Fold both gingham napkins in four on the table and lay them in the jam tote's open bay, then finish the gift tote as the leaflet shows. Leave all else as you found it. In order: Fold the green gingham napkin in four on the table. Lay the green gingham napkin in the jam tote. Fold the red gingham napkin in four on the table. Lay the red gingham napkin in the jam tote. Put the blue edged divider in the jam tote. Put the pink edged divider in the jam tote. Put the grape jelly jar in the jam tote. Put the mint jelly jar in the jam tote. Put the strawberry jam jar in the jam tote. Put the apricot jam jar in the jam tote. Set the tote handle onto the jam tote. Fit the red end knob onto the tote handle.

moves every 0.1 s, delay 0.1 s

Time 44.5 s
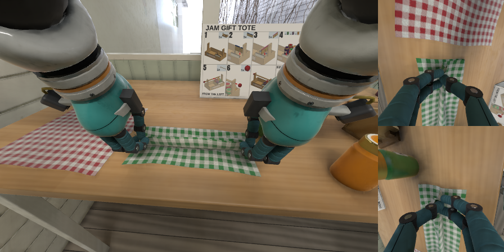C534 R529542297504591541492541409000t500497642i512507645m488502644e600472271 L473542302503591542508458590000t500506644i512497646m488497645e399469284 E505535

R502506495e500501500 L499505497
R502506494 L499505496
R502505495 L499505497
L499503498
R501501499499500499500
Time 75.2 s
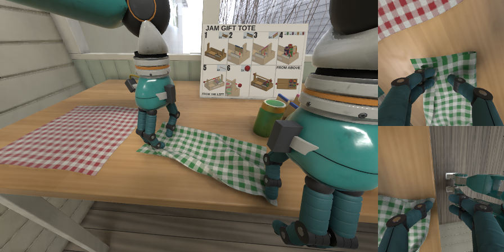C534 R532548272499599487491487401030t500475645i512523647m488523647e605475267 L483549311500600500554500584024t500521646i512480646m488480647e414471291 E505535

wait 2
R501502500t500496501 L500503500t500505500i500494500m500495500
L499503499
Rt500497501 L499503498t500510500i500487501m500488500
L498503498t500506500i500490501m500490501
L498503497t500514500i500483501m500482501
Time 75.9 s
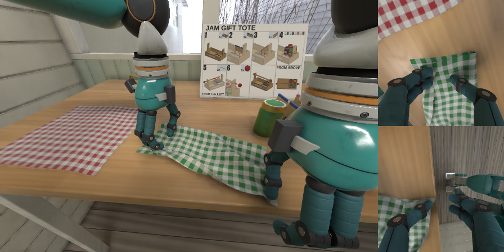C534 R532548271499599487491487401030t500476646i512523647m488523647e605475267 L483549311500600500554500584035t500527645i512475646m488475646e414471291 E505535

L498503497t500509500i500488501m500488501
L498503497t500514500i500480500m500481500
L498504498t500504500i500486500
R500502500 L498504498t500508500i500480499m500480499
L498503497t500505500m500485499
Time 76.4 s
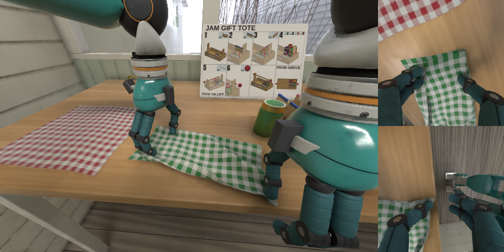C534 R532548272499599487491487401030t500476646i512523647m488523647e605475267 L482549310500600500554500584067t500541645i512457646m488457646e413471290 E505535

L497503496t500512500i500482498m500483498
Li500489499
L498500498t500512500i500491499m500492499
Rt500497500 L498496498t500510499i500499500m500503501
L499490499i500508501m500509502
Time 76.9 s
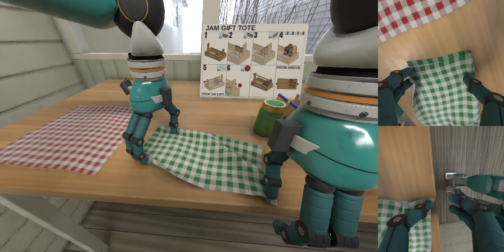C534 R532548272499599487491487401030t500476646i512523647m488523647e605475267 L481549309500600500554500584099t500554645i512438645m488438644e412471290 E505535

L500487500t500492500i500509502m500509502
Rt500498501 L501491500t500479500i500514502m500513502
R500502500 Lt500470498i500519502m500519501
R500503500 Lt500505500i500502500m500501500
hold
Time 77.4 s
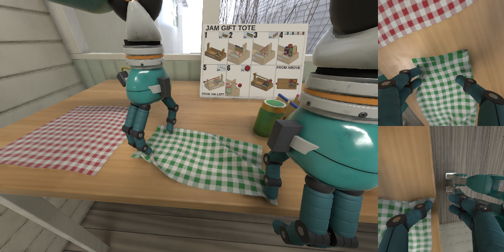C534 R532548272499599487491487401030t500476645i512523647m488523647e605475267 L481545309500600500554500584060t500534644i512456647m488457647e411469290 E505535

Lt500516501
hold
hold
Lm500499500
R500501499 L499499499
R501497499 L499496498
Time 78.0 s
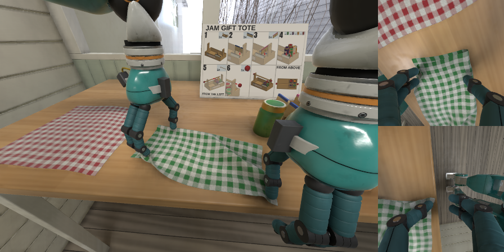C534 R532548272499599487491487401030t500476645i512523647m488523647e605475267 L481545308500600500554500584085t500552646i512450646m488450646e411469290 E505535

R501492500i500501500m500501500 L498492497
R500487500 L497489495500499500500
R499484501501500500500t500497499i500505500m500505500 L496488494500496500500t500497500i500503500m500502500
R499484504503500500500 L496489494500492500500t500488499i500509500m500509500
R498486506504500500500t500494500i500507500m500507500 L497490495500489500500t500495499i500506500m500505500
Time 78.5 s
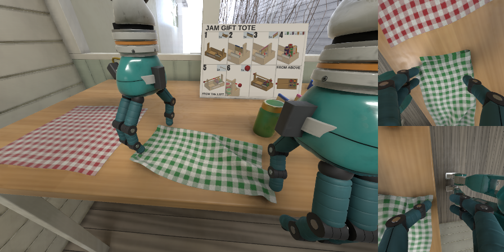C534 R532542272499599488491488401036t500472646i512525647m488526647e605472267 L480540306500600500551500586082t500550646i512451646m488450646e409466289 E505535

R497488508504500500500t500495500i500506500m500506500 L497491495499488500500t500498500i500504500m500505500
R496489511505500499500t500494500i500507500m500507500 L496491495499489500500i500505500m500505500
R496490513505500499500t500494500i500506500m500506500 L496492496500489500500t500499500m500505500
R496493512504500500500t500494500i500506500m500506500 L497494497500490500500t500497500i500505500m500505500
R497496509503500500500 L498497498500493500500t500495500
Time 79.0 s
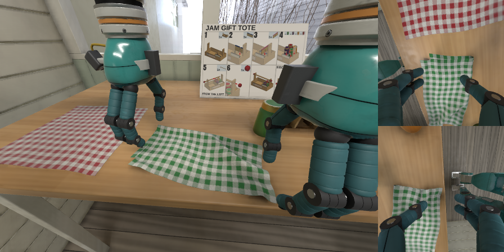C534 R530535278500600497491497400053t500464646i512535647m488535647e604467269 L478535303500600500531500595069t500545645i512460646m488459646e406463288 E505535

R498498506 L499498499500496500500t500495500
R499499503 Lt500496500i500503500m500503500
Lt500491499i500508499m500508499
Lt500499500i500500501m500501500
Li500498500m500498500
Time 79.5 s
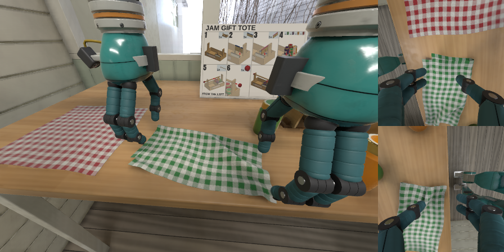C534 R529535280500600499491499400059t500461646i512537647m488538647e603467269 L477534303500600500526500597054t500536645i512466646m488466646e405463288 E505535

hold
Li500498500
R500500499
hold
hold
hold
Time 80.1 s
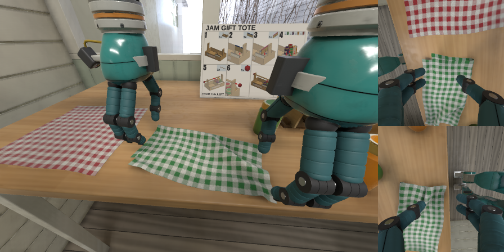C534 R529535279500600499491499400059t500461646i512538647m488538647e603467269 L477534303500600500526500597059t500539645i512462647m488462646e405463288 E505535

R498501501t500502500i500498500m500498500 L500502496t500498500i500502500m500502500
R496503502500501500500t500508499i500494499m500494499 L500504493t500491499i500506499m500506500
R494506504500502500500t500505500i500495500m500495500 L500506489t500495500i500505500m500505500
R492508506500502500500t500508500i500492500m500492500 L500508486t500493500i500508500m500508500
R492509507501503500500t500503500i500498500m500498500 L501510487t500498500i500502500m500502500
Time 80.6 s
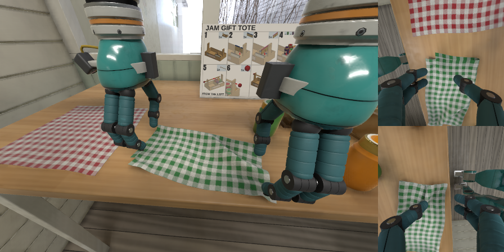C534 R527536281500600499489499401049t500467645i512533646m488533646e601468270 L477536299500600500526500597049t500533645i512467646m488467646e405464287 E505535

R493510506501503500500t500512497i500491498m500491498 L501511489t500489498i500508499m500508499
R496511503501502500500t500506500i500493500m500494500 L500512492t500497500i500503500m500503500
R497512502500502500500t500502500i500498500m500498500 L499513495t500491501i500510501m500510501
R498513501t500512497i500491498m500490498 L499514498t500498501i500504501m500504501
R499514501t500502501i500498501m500498501 L500514500t500496500i500505500m500505500
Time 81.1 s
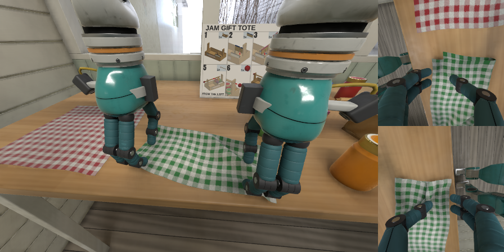C534 R524542283500600499485499401032t500476645i512525646m488525646e598472272 L477542295500600500526500597031t500524645i512476647m488476647e405467287 E505535

R499512501t500502501i500497501m500497501 L500512501t500495499i500504499m500504499e503503501
R499508500t500497502i500500501 L500509500t500485495i500512496m500512496
R500504500501500500500t500512496i500491497m500490497 Lt500497499i500503499m500503499
Rt500501500i500498500m500497500 Lt500492497i500508498m500508498
Rt500506498i500495499m500495499 Lt500507503i500496502m500496502
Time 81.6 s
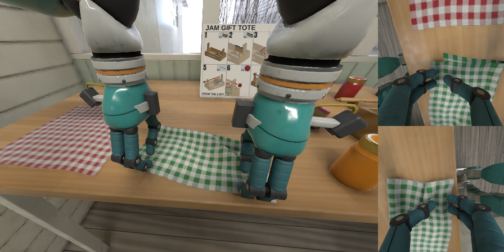C534 R524547283500600500485500401015t500485643i512517645m488517645e597475272 L477547295500600500526500597013t500514643i512484645m488484645e405469287 E505535

Rt500494502i500502501m500503501
Ri500502501m500502501
L500501500i500498501
R500501500 L500502500
R500502500 L500502500
